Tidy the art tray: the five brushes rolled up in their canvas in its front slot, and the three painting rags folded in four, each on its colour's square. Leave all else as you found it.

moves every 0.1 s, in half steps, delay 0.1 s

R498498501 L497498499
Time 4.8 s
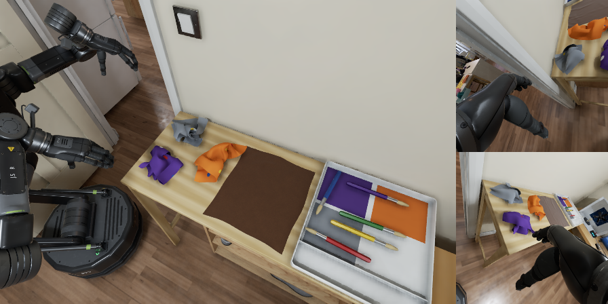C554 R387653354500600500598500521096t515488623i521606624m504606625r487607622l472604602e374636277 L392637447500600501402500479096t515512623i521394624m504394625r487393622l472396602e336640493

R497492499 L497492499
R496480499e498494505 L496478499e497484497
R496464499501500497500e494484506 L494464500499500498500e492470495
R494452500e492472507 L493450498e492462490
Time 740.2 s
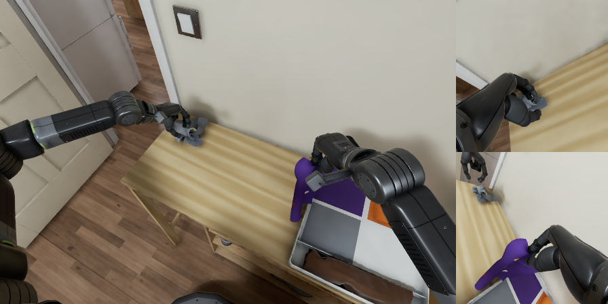C554 R550627330498598518486482597001t513535626i524550626m507551626r490543556l478542551e582603227 L454655386522598497452508413029t515475624i523431625m507431625r490460566l479461560e365602324

R533492486504528501500
R536492487504528501500
R536494489504528499500
R538498488504528499500
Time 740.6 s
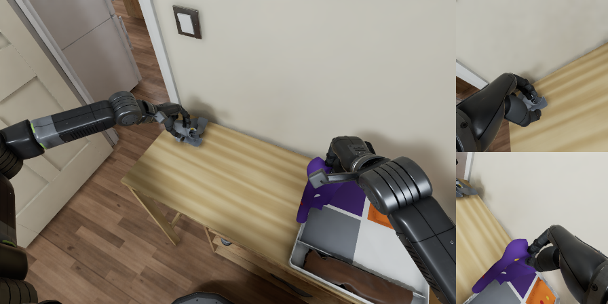C554 R558626328501598520506480598001t513535626i524550626m507551627r490543556l478542551e583602223 L454655386522598497452508413029t515475624i523431625m507431625r490460566l479461560e365602324

R540500488504526499500
R542504487506526498500
R542504487506526498500t504520494
R540502488504524499500e503498486
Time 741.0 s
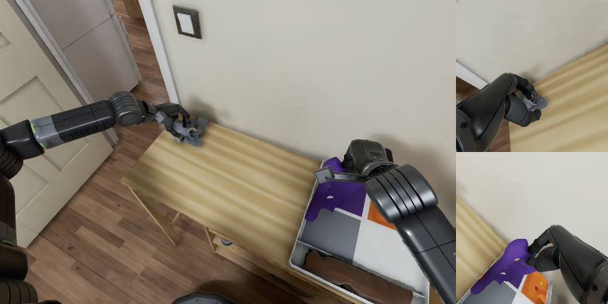C554 R567626326507597523526476594001t512535626i524550626m507551627r490543556l478542551e584603219 L454655386522598497452508413029t515475624i523431625m507431625r490460566l479461560e365602324

R535500490504522499500
R526498490504518499500
R519498493504512499500
R509498497502506499500
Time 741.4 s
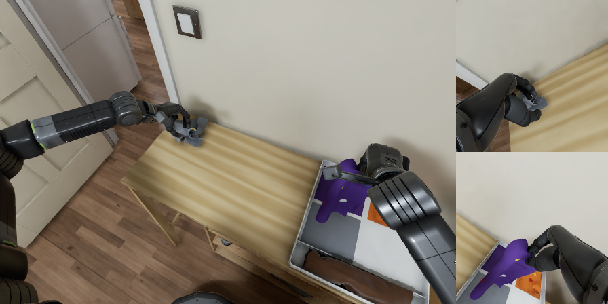C554 R574627324511596524540473587001t512535626i524550625m507551627r490543556l478542551e585603217 L454655386522598497452508413029t515475624i523431625m507431625r490460566l479461560e365602324

R501498497
hold
hold
hold
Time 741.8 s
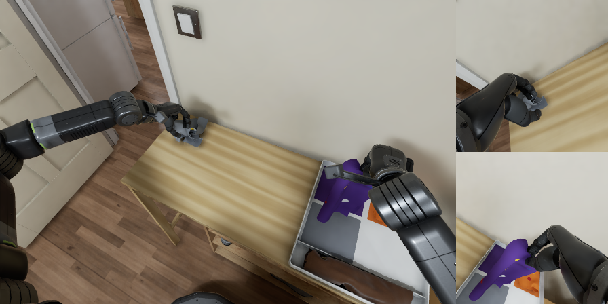C554 R576627324512596525543472586001t512535626i524550625m507551627r490543556l478542551e585603217 L454655386522598497452508413029t515475624i523431625m507431625r490460566l479461560e365602324

hold
hold
hold
hold
R501506502
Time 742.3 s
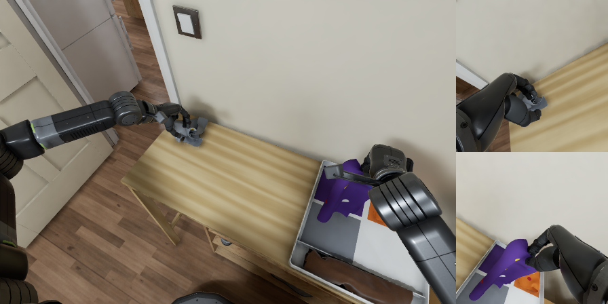C554 R576627324512596525543472586001t512535626i524550625m507551627r490543556l478542551e585603217 L454655386522598497452508413029t515475624i523431625m507431625r490460566l479461560e365602324

R503514508502500499500
R506522511504500499500
R507526512
R507524512504500499500
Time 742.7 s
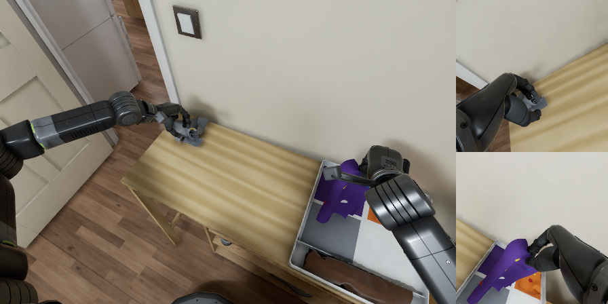C554 R577631326513596526542471586001t512535626i524550625m507551627r490543556l478542551e585605218 L454655386522598497452508412029t515475624i523431625m507431625r490460566l479461560e365602324

R509522514505500496500
R510522516505500496500
R511524517504500499500
R514522521504500499500
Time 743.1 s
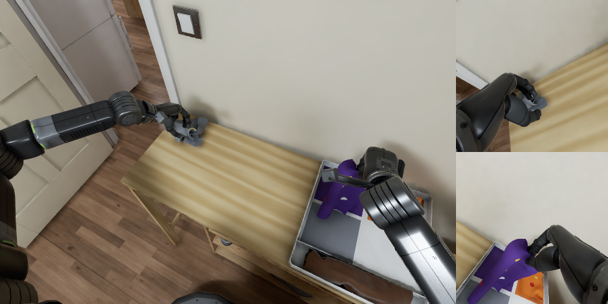C554 R579636330514595529542468585001t512535626i524550625m507551627r490543556l478542551e584608219 L454655386522598497452508413029t515475624i523431625m507431625r490460566l479461560e365602324

R513518523506500498500
R512518521506500498500
R511516519506500498500
R511518519506500498500e496506512
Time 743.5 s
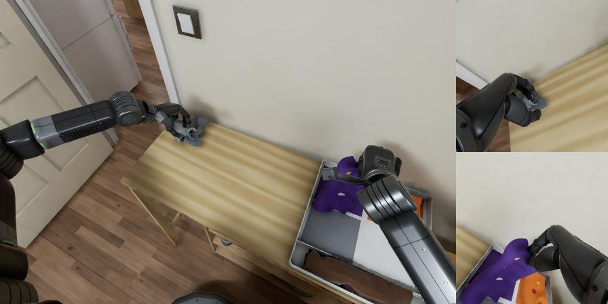C554 R582641335515594532541465584001t512535626i524550625m507551627r490543556l478542551e583611222 L454655386522598497452508413029t515475624i523431625m507431625r490460566l479461560e365602324

R513520519505502496500
R512520521505502496500
R510520522506500498500
R512518521508500497500
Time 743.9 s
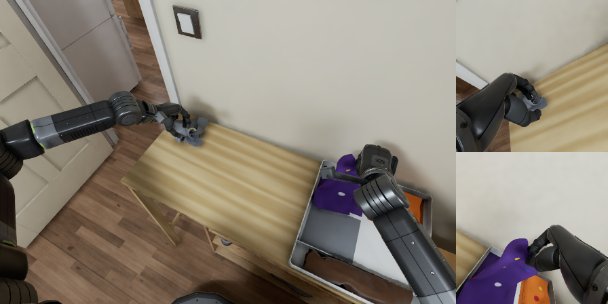C554 R584646340518592535541461583001t512535626i524550626m507551627r490543556l478542551e582613225 L454655386522598497452508413029t515475624i523431625m507431625r490460566l479461560e365602324

R514518521508500497500
R512518521508500497500
R510518522505500496500
R511518524505500496500
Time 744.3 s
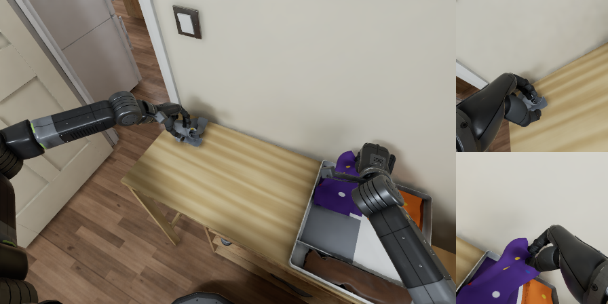C554 R587650345519590539540457581001t512535626i524550626m507551627r490543556l478542551e581616228 L454655386522598497452508413029t515475624i523431625m507431625r490460566l479461560e365602324

R514518522508500497500
R514520521509500497500
R512518521509500495500
R511514519507500495500
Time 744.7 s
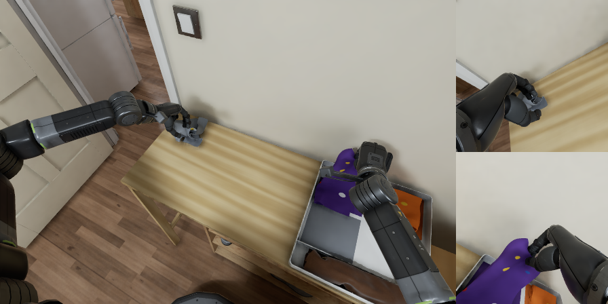C554 R590655351521587544539452578001t512535626i524550626m507551627r490543556l478542551e578620232 L454655386522598497452508413029t515475624i523431625m507431625r490460566l479461560e365602324

R511510517508500497500
R509510512506500498500
R505508507504500499500
hold
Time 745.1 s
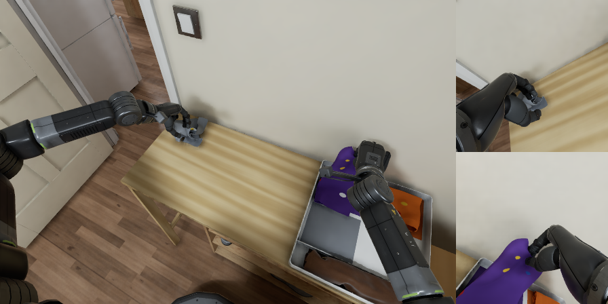C554 R592658355523585547538448577001t512535626i524550626m507551627r490543556l478542551e576623235 L454655386522598497452508413029t515475624i523431625m507431625r490460566l479461560e365602324

R499498498
hold
hold
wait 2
L519498489502502499500
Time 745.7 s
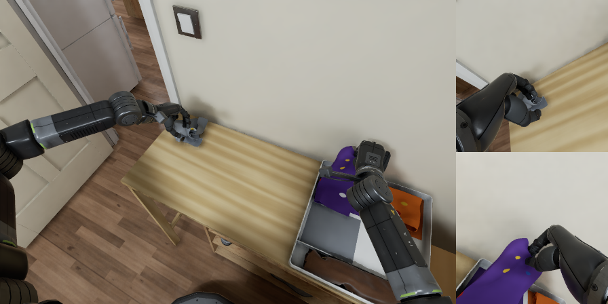C554 R592658355523585548538447576001t512535626i524550626m507551627r490543556l478542551e576624235 L454655386522598497452508412029t515475624i523431625m507431625r490460566l479461560e365602324

L544500480502506499500
L566500472501512502500
L581500466501514502500e554498525
L587500464503514501500e558494524
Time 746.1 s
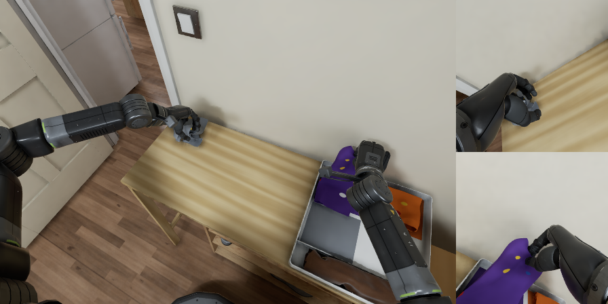C554 R592658355523585548538447576001t512535626i524550626m507551627r490543556l478542551e576624235 L465656382521598496447508416029t515475624i523431625m507431625r490460566l479461560e370602326

L587498464502514499500e561494523
L585498463500514500500
L585498463501516502500
L586500462503516501500
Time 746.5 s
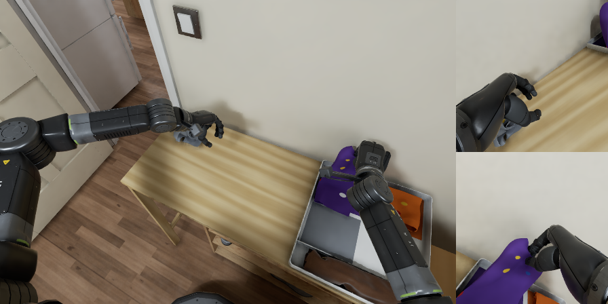C554 R592658355523585548538447576001t512535626i524550626m507551627r490543556l478542551e576624235 L484656375520598495438509422029t515475624i523431625m507431625r490460566l479461560e383601331

L586502462502514499500
L586502462502514499500e569502509
L585502463502514499500e575500507
L583500466502514499500e578502504
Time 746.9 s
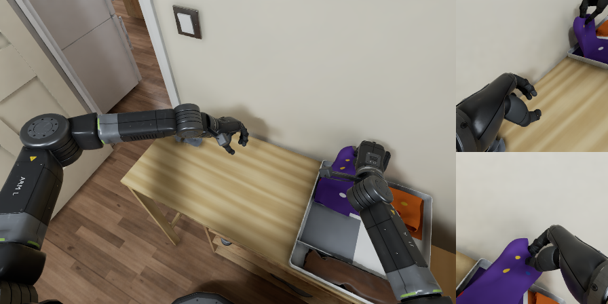C554 R592658355523585548538447576001t512535626i524550626m507551627r490543556l478542551e576624235 L503657367519598494430509430029t515475624i523431625m507431625r490460566l479461560e398602334

Ri498493497 L581500466502514499500e574502499
L576498468502514499500e571506496
L566500472500512500500e566508493
L551500477500510500500
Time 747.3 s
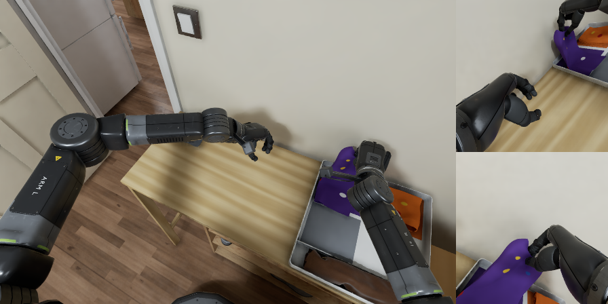C554 R592658355523585548538447576001t512535626i524549625m507551627r490543556l478542551e576624235 L520658360518598492423509437029t515475624i523431625m507431625r490460566l479461560e413603334

L536500483502506499500
L516500490
hold
hold
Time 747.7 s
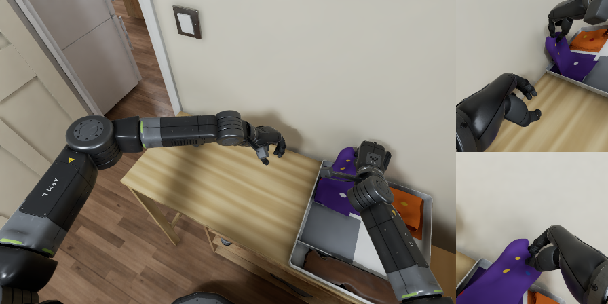C554 R592658355523585548538447576001t512535626i524549625m507551627r490543556l478542551e576624235 L527658358517598492420509440029t515475624i523431625m507431625r490460566l479461560e421604333

hold
L497496499500502500500
hold
R499496498 L497498499500500500500
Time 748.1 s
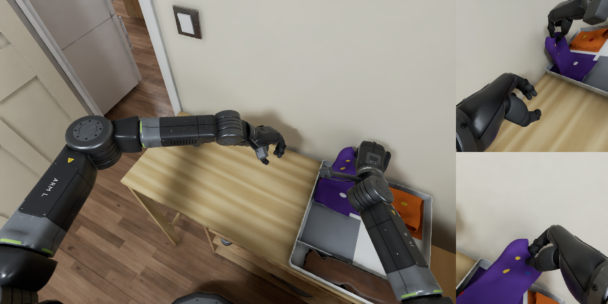C554 R592658355523585548538447576001t512535626i524549625m507551627r490543556l478542551e576624235 L527658358517598492420509441029t515475624i523431625m507431625r490460566l479461560e421604333

R501492496499502498500 L497498499
R501488491
R502484489499502496500
R503482486
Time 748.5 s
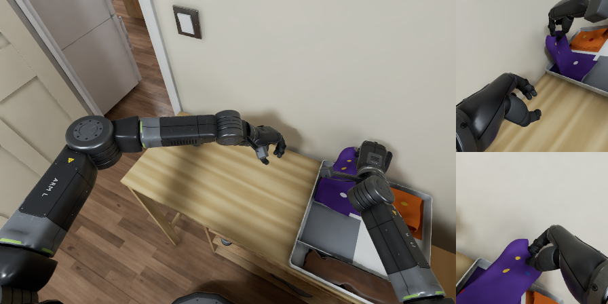C554 R593657354524585547538447576001t512535626i524549625m507551627r490543556l478542551e576624234 L527658358517598492420509441029t515475624i523431625m507431625r490460566l479461560e421604333

R503482486499502496500
R504482488e506486494
R504482488499502496500
R507484489
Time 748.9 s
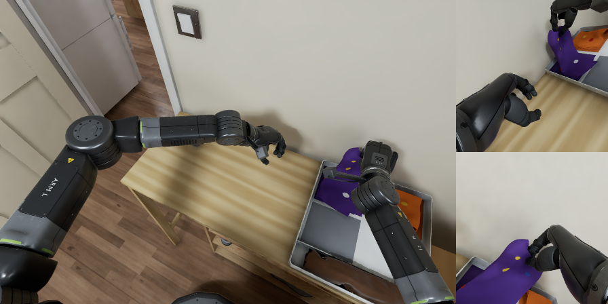C554 R594653352527585546538447576001t512535626i524549625m507551627r490543556l478542551e578622232 L527658358517598492420509441029t515475624i523431625m507431625r490460566l479461560e421604333

R509490495499502496500
R510494498
R511498500499502498500
R510498503
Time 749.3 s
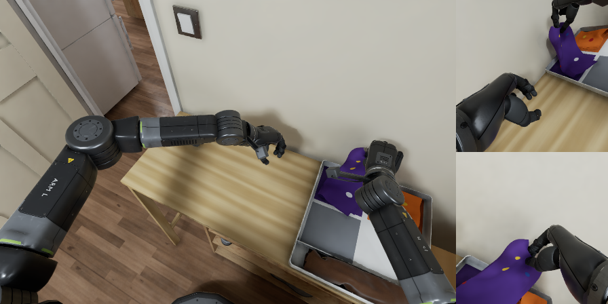C554 R597652351529585545538447576001t512535626i524549625m507551627r490543556l478542551e578620231 L527658358517598492420509441029t515475624i523431625m507431625r490460566l479461560e421604333

R505498502499500498500
R503498501
hold
hold
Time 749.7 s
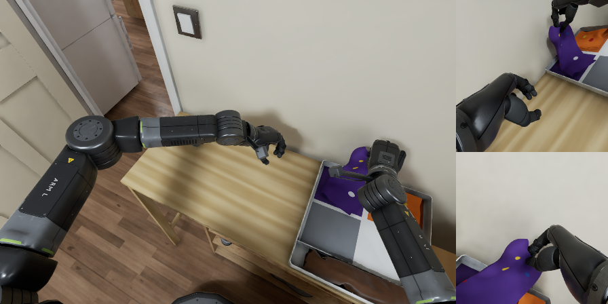C554 R599652351530585544537447576001t512535626i524549625m507551627r490543556l478542551e578620232 L527658358517598492420509441029t515475624i523431625m507431625r490460566l479461560e421604333

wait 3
R496496499
hold
R496496499
hold
hold
R492498503501500502500
R487498505501498504500
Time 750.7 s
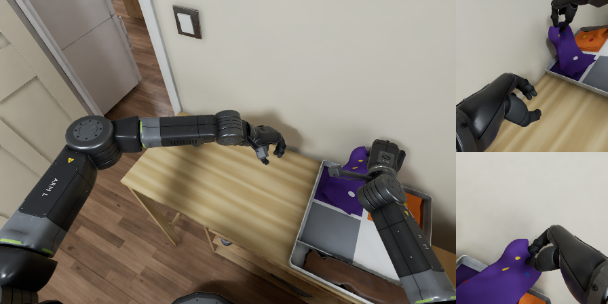C554 R599652351530584544537447576001t512535626i524549625m507551627r490543556l478542551e578620232 L527658358517598492420509441029t515475624i523431625m507431625r490460566l479461560e421604333

R485498505503498503500
R484498508503498503500
R484498508502496506500
R484496508502496506500
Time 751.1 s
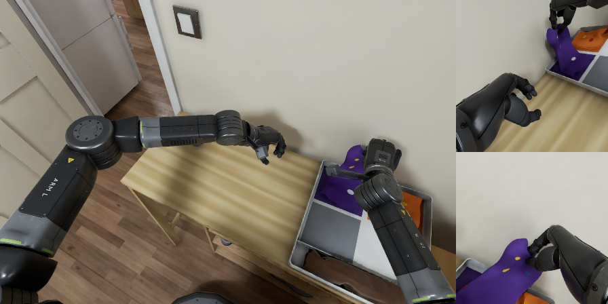C554 R596653353527585546538447576001t512535626i524549625m507551627r490543556l478542551e577621233 L527658358517598492420509441029t515475624i523431625m507431625r490460566l479461560e421604333

R486496507503498503500
R485498505503498503500
R489496504
R491496503501498502500
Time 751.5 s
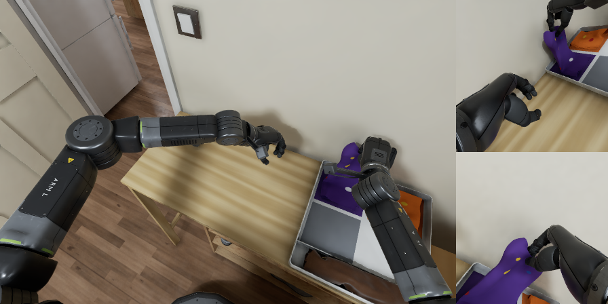C554 R593653355523585548538447576001t512535626i524549625m507551627r490543556l478542551e577621234 L527658358517598492420509441029t515475624i523431625m507431625r490460566l479461560e421604333

hold
hold
hold
hold
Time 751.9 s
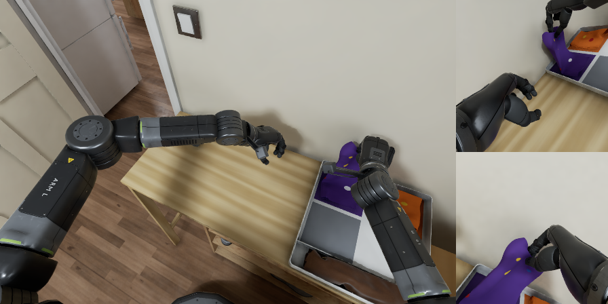C554 R592653355522585548538447576001t512535626i524549625m507551627r490543556l478542551e577621234 L527658358517598492420509441029t515475624i523431625m507431625r490460566l479461560e421604333

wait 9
R497502499
R499510498
R499520498
R499524498499500498500
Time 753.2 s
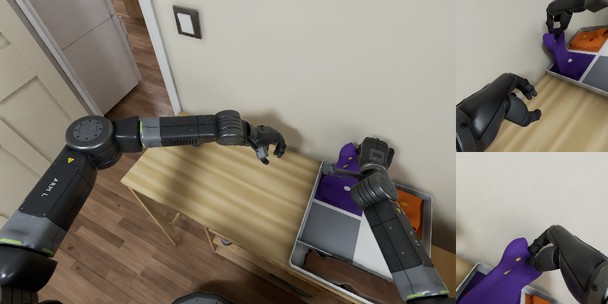C554 R592654355522585548538447576001t512535626i524549625m507551627r490543556l478542551e577622234 L527658358517598492420509441029t515475624i523431625m507431625r490460566l479461560e421604333

R499526498
R499526496e496510501
R497526492e498510501
R497522491
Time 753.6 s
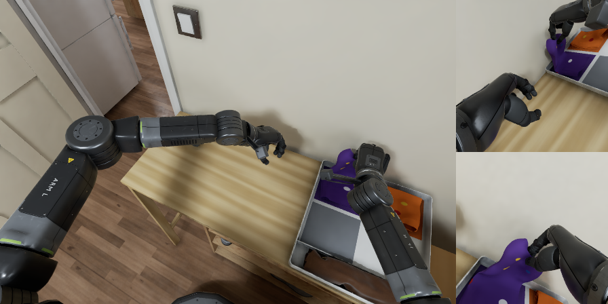C554 R593661355522585548537447576001t512535626i524549625m507551627r490543556l478542551e576625234 L527658358517598492420509441029t515475624i523431625m507431625r490460566l479461560e421604333

R494522489
R493522488
R491522486
R490522484
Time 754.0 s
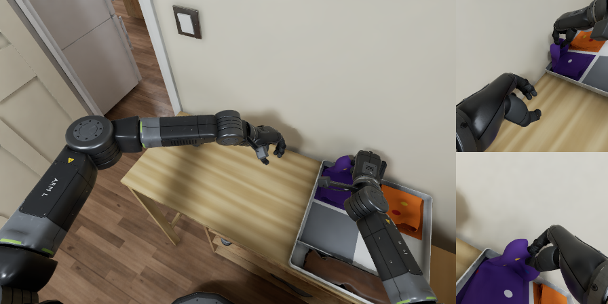C554 R592666353523585548537447576001t512535626i524549625m507551627r490543556l478542551e576628233 L527658358517598492420509441029t515475624i523431625m507431625r490460566l479461560e421604333

R489520483499500498500
R489518481
R489516483
R489516481500498500500
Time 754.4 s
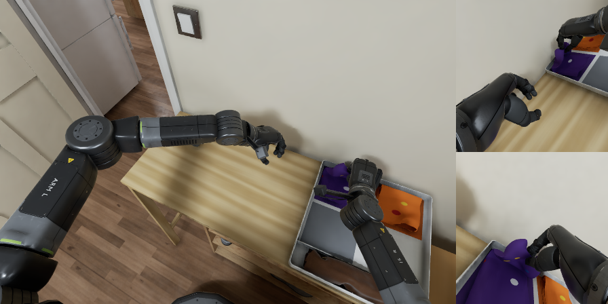C554 R590671349523585548537447576001t512535626i524549625m507551627r490543556l478542551e576631230 L527658358517598492420509441029t515475624i523431625m507431625r490460566l479461560e421604333

R489514481
R488514479
R486512479
R486512478
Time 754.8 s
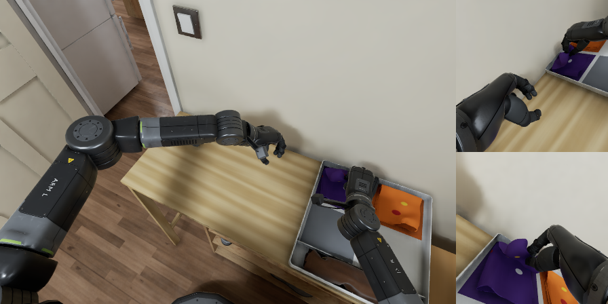C554 R588675345523585548536447576001t512535626i524549625m507551627r490543556l478542551e576634226 L527658358517598492420509441029t515475624i523431625m507431625r490460566l479461560e421604333

R487512477e503504484
R487514477e503504484
R488512479
R489510481
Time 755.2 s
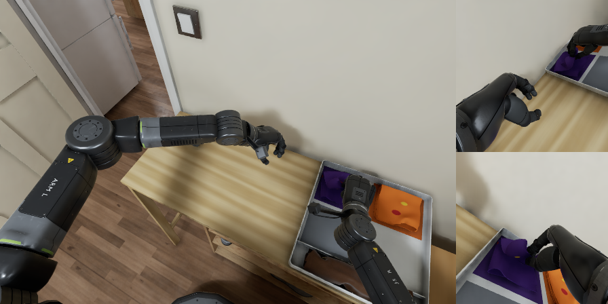C554 R586678340523585548536447577001t512535626i524549625m507551627r490543556l478542551e577636222 L527658358517598492420509441029t515475624i523431625m507431625r490460566l479461560e421604333

R489506487
R493502492
R496500495
hold
